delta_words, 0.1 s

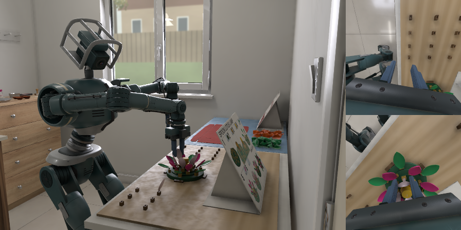R 22 399 1304, 1 100 0, 76 -1 65, 31. L -5 339 1575, 0 100 0, 84 0 -54, 41. Base. Camera 496, 0 17 99, 100 0 0

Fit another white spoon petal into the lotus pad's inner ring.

R down 6 near 1 close 5 L right 0 B500500500
